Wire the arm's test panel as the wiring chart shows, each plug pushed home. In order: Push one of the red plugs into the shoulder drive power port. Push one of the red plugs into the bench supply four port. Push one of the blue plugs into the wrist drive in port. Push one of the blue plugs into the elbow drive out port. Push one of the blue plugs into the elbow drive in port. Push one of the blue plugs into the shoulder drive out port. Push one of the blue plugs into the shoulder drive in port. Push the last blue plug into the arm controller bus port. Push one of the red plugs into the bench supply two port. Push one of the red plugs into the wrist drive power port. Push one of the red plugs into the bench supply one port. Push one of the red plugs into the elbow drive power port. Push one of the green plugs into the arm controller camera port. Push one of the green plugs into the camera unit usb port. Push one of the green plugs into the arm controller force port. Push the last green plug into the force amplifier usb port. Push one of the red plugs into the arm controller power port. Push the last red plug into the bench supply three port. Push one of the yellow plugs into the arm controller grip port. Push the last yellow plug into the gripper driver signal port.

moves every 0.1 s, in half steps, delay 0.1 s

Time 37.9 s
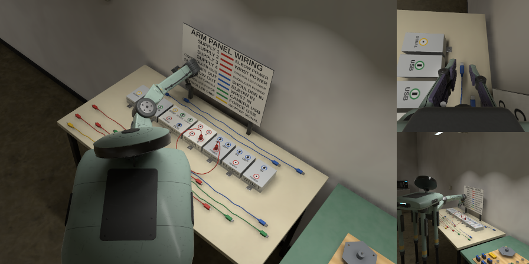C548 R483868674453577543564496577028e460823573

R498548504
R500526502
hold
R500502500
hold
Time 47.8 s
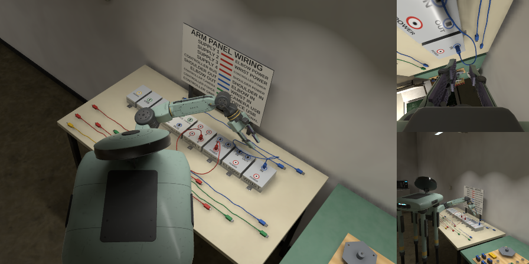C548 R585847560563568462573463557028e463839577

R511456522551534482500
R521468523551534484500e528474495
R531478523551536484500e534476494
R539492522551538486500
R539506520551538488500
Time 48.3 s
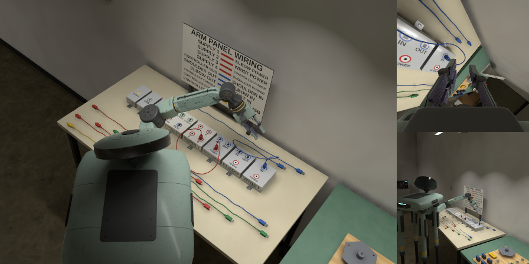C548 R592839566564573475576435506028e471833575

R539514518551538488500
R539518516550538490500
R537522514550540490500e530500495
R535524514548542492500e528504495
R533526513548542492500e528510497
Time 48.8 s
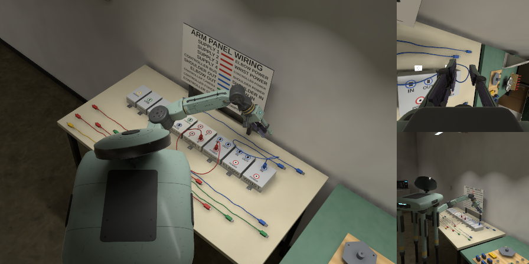C548 R602844570563576485560440448028e481834574

R535530512546544492500e528514497
R535534512544546492500e526514495
R535536514544548492500
R533538515542548492500
R533540513540550492500
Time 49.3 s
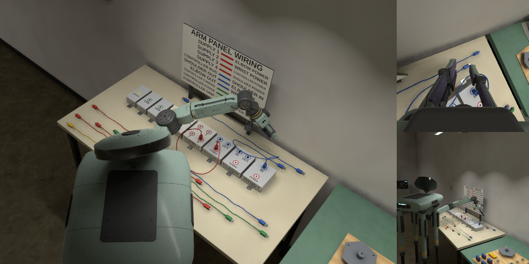C548 R612854574563577489523467409028e489839573

R533548513540548492500
R535556512540546492500e524526495
R529560511534540494500
R522560509526528497500
R514552507514514497500
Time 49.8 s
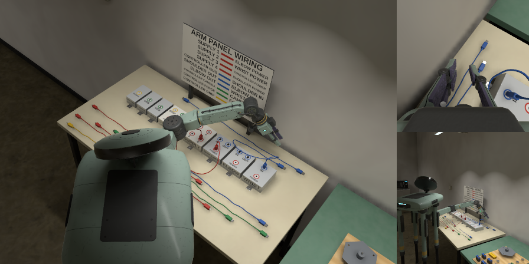C548 R620869577563577489484498401028e495847571

R506542502
R502524500
hold
hold
hold
hold
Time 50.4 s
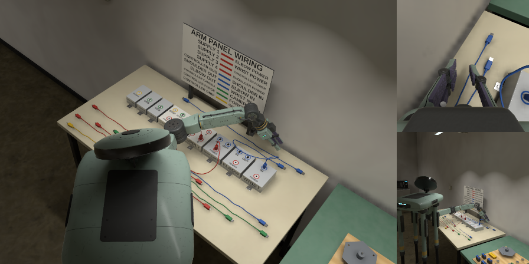C548 R621875577563577489483500402028e496851571

R496472494510508494500
R489446482519516485500e472478511
R484438459535526476500e453486516
R483452441543536472500e451500516
R493482432522540491500
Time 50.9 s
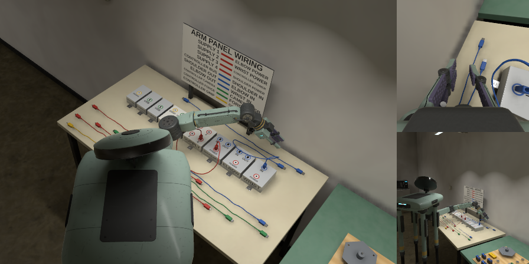C548 R618863569573568493467526409028e487849574

R505510436495538516500
R518536451475532529500
R523546473467524532500
R519548487475514523500
R514542495486506511500
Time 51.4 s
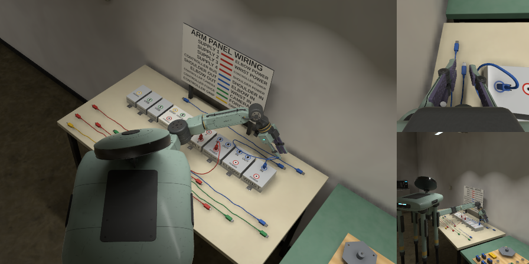C548 R622872559553577464441502419028e504851568

R506524502
hold
hold
hold
R498520502504502498500
R498540502506506496500e488520505
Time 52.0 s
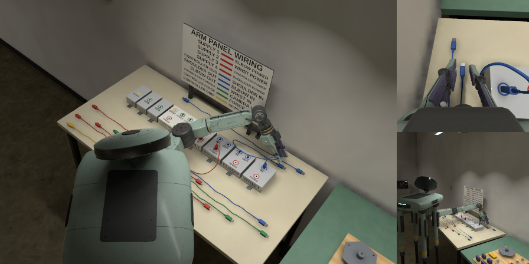C548 R622875559552576462440501420028e504853567

R498546502e488522505
R500540500502502498500e492516504
R500532500e494514502
R500518500e498512500
R500510500
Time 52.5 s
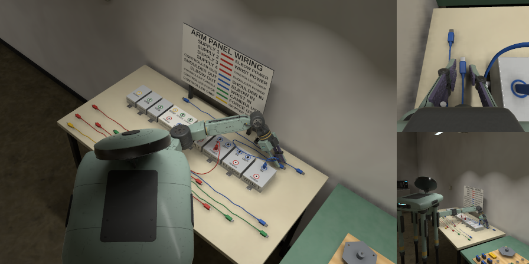C548 R622885559553576463438504421028e503858568

hold
R500502500500500500472
hold
hold
hold
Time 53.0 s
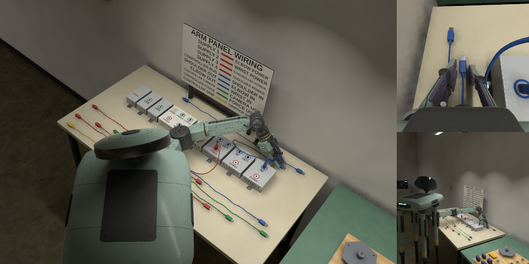C548 R622886559553576463438505421021e502859568

R498502498500500502500
hold
hold
hold
R500472500
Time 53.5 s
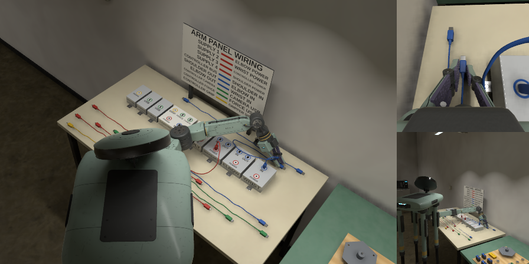C548 R622886559553576463438504421015e502859568

R500440500498494504500
R500420500493476512500
R498422498487458519500e506438498
R496430498485450521500e500432498
R494436500483448521500e502436494
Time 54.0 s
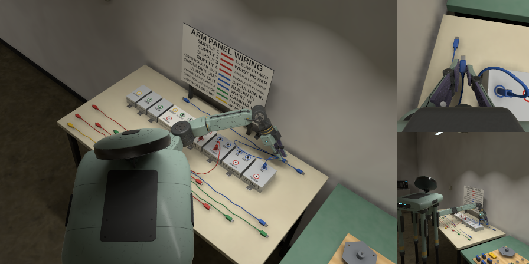C548 R622870559552580469457493410015e504845567

R494442500483446521500
R492448500483446519500
R490448498485444517500
R488452499483444515500
R484456501481444513500e490454494
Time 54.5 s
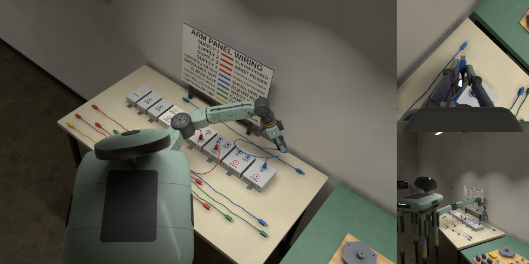C548 R619854559550585483510475404015e503831565

R480458503476444511500e484456497
R476460503472444509500e480466499
R472466503470444507500e476476503
R468468503464442508500e470478505
R464472504460442508500
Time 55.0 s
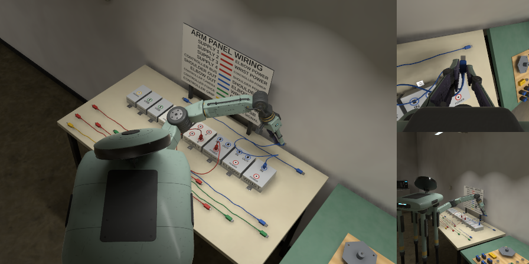C548 R613844560549586489559457431015e497822565

R460478504456446508500
R456486504454446506500
R454492506450448508500
R454496506446448510500e449508518
R454504504444450511500
